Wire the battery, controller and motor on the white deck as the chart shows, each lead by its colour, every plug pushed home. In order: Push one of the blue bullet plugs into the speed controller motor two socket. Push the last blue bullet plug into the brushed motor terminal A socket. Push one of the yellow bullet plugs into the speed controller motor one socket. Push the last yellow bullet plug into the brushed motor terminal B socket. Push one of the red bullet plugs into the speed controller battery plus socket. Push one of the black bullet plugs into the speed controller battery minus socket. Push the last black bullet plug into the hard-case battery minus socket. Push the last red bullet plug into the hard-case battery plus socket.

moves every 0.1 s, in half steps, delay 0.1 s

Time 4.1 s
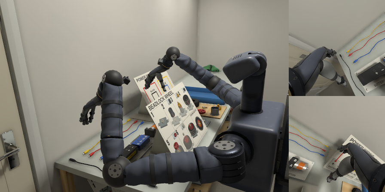C518 R514591572500600500416500555096t515488623i521606624m504606625r487607622l472604602e597590578 L453597473500600500584500445096t515512623i521394624m504394625r487393622l472396602e477609407

hold
R500498500 L500498500
R500492500e500492500 L500492500e500492500
R500482500e500482500 L500482500e500482500
R502474499e500474500 L502474499e500474500
R502466499e500468500 L502468499e500468500
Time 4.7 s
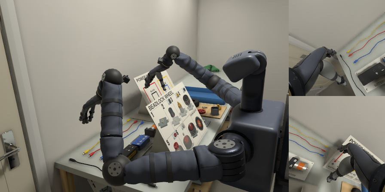C518 R514590572500600500416500555096t515488623i521606624m504606625r487607622l472604602e597588578 L452595473500600500584500445096t515512623i521394624m504394625r487393622l472396602e477607407

R500460500e500460500 L500460500e500460500
R500452500e499454498 L500452500e501454502
R500452500e497456499 L500452500e500454504
R500452500e497456499 L500452500e499454503
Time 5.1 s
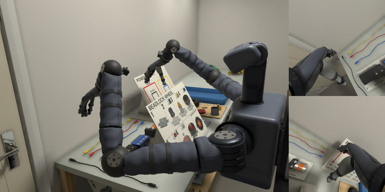C518 R514581572500600500416500555096t515488623i521606624m504606625r487607622l472604602e597580578 L453587473500600500584500445096t515512623i521394624m504394625r487393622l472396602e477599407

R500456500e500456500 L500454500e500456500
R502458499e500458500 L502458499e500458500
R502458499e500460500 L502460499e500460500
R500458500e500458500 L500458500e500458500
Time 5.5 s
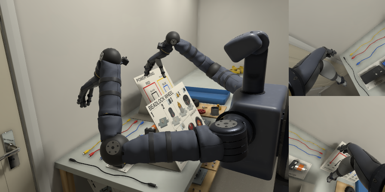C518 R514571572500600500416500555096t515488623i521606624m504606625r487607622l472604602e597571577 L453577473500600500584500445096t515512623i521394624m504394625r487393622l472396602e477589408

R500456500e500456500 L500456500e500456500
R500458500e500458500 L500458500e500458500
R500460500e500460500 L500460500e500460500
R500460500e500460500 L500458500e500460500
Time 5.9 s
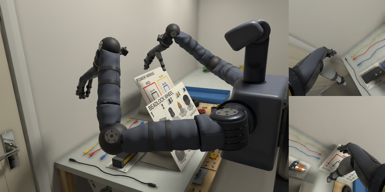C518 R514562572500600500416500555096t515488623i521606624m504606625r487607622l472604602e597561577 L453568473500600500584500445096t515512623i521394624m504394625r487393622l472396602e477580408

R499458498e500458500 L500458500e500458500
R499460498e500458500 L500460500e499460498
R502462499e500462500 L501462497e499462498
R502464499e500466500 L501464497e500466500
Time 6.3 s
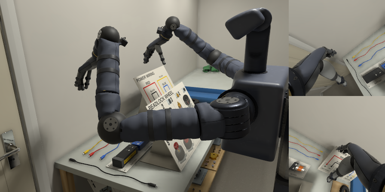C518 R514553572500600500416500555096t515488623i521606624m504606625r487607622l472604602e597552577 L453559473500600500584500445096t515512623i521394624m504394625r487393622l472396602e477572408

R500464500e500464500 L500464500e500464500
R500462500e500462500 L501464502e500462500
R500462500e500462500 L500462500e500462500
R500462500e500464500 L500462500e500464500
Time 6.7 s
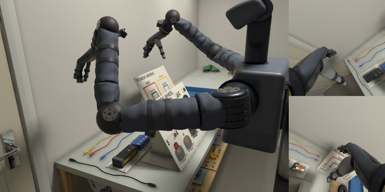C518 R514545572500600500416500555096t515488623i521606624m504606625r487607622l472604602e597545577 L453551473500600500584500445096t515512623i521394624m504394625r487393622l472396602e477564408

R500464500e500464500 L500462500e500464500
R500464500e500464500 L500464500e500464500
R500464500e501464502 L500466500e500466500
R500460500e501460502 L500460500e500462500
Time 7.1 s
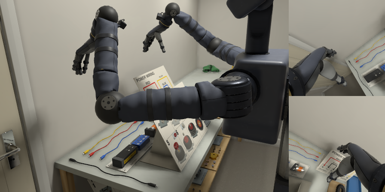C518 R514538572500600500416500555096t515488623i521606624m504606625r487607622l472604602e597537577 L453543473500600500584500445096t515512623i521394624m504394625r487393622l472396602e477556408

R502454499e500456500 L502454499e500454500
R502458499e500458500 L502456499e499456498
R502462499e500460500 L500462500e499462498
R500462500e500462500 L500462500e500462500
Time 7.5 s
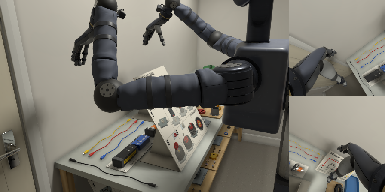C518 R514528572500600500416500555096t515488623i521606624m504606625r487607622l472604602e597526577 L453533473500600500584500445096t515512623i521394624m504394625r487393622l472396602e477545408

R500460500e500460500 L500460500e500462500
R500462500e500462500 L500462500e500462500
R500466500e501466502 L500468500e499466498
R500474500e504470503 L502474499e500472496
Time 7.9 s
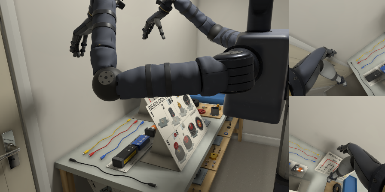C518 R514520572500600500416500555096t515488623i521606624m504606625r487607622l472604602e597520577 L453526473500600500584500445096t515512623i521394624m504394625r487393622l472396602e477539408

R500482500e504478503 L500482500e500480496
L500492500
hold
hold
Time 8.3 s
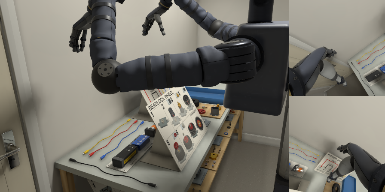C518 R514516572500600500416500555096t515488623i521606624m504606625r487607622l472604602e597515578 L453522473500600500584500445096t515512623i521394624m504394625r487393622l472396602e477534407

hold
hold
hold
B500500503
B500500510
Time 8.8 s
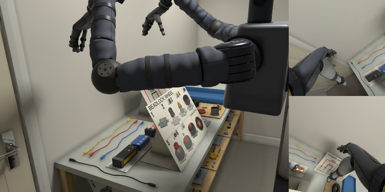C518 R514517572500600500416500555096t515488623i521606624m504606625r487607622l472604602e597515578 L453522473500600500584500445096t515512623i521394624m504394625r487393622l472396602e477534407

B500500520
R498498496 L498500496 B500500530
R497498495 B500500539
R497498495 L499500494 B500500548
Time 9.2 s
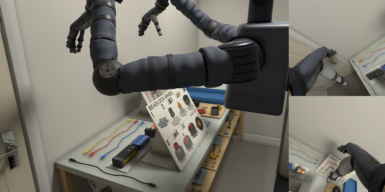C518 R506517566500600500413500549096t515488623i521606624m504606625r487607622l472604602e586515577 L451522463500600500587500451096t515512623i521394624m504394625r487393622l472396602e481534396

B500500555
L500498496 B500500561
R499500498 B500500567
B500500573
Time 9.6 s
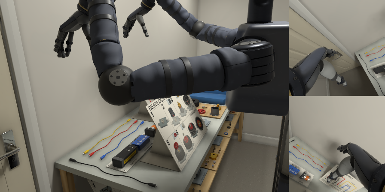C518 R489516550500600500407500536096t515488623i521606624m504606625r487607622l472604602e569515573 L450522440500600500593500464096t515512623i521394624m504394625r487393622l472396602e488534381

B500500577
R500498496 B500500580
L501500497 B500500582
B500500583
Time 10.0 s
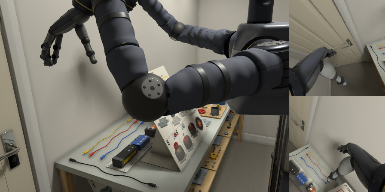C518 R467517521500600500401500514096t515488623i521606624m504606625r487607622l472604602e540515561 L455522405500600500599500486096t515512623i521394624m504394625r487393622l472396602e505534356

B500500582
B500500581
B500500578
B500500574
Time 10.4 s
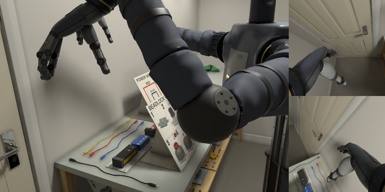C518 R452517480500600500401500487096t515488623i521606624m504606625r487607622l472604602e508515536 L471522365500600500599500513096t515512623i521394624m504394625r487393622l472396602e536534330

B500500569
B500500564
B500500557
R500500504 L500498504 B500500549
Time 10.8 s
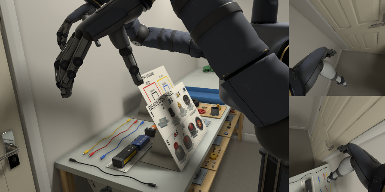C518 R448516452500600500405500469096t515488623i521606624m504606625r487607622l472604602e495515520 L487522342500600500595500531096t515512623i521394624m504394625r487393622l472396602e554534320

R500500504 B500500541
R500500504 B500500533
L497500504 B500500523
B500500514
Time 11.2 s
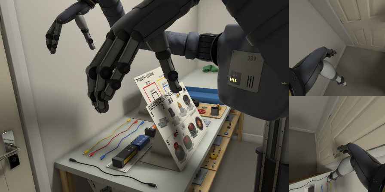C518 R448516432500600500410500457096t515488623i521606624m504606625r487607622l472604602e486515506 L501522328500600500590500543096t515512623i521394624m504394625r487393622l472396602e570534315

R500500504 L497500504
hold
hold
hold
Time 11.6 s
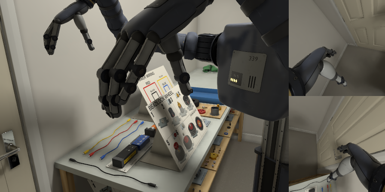C518 R448516428500600500411500455096t515488623i521606624m504606625r487607622l472604602e484515503 L504522325500600500589500545096t515512623i521394624m504394625r487393622l472396602e573534314

hold
hold
hold
Ri499500500m500490500r500497501
